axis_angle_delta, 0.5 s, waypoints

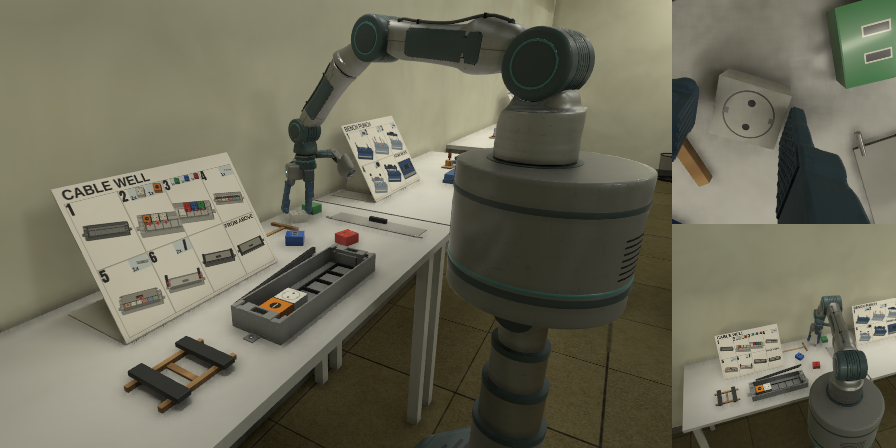R 726 -13 37, 0 0 -100, -44 -90 0, 59. Base. Camera -299 871 469, 67 -66 -34, -70 -71 0

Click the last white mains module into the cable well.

position: 0.0 0.1 -1.3; rotation: 0.16 -0.98 -0.14 0.1
base: 0.0 0.0 0.0
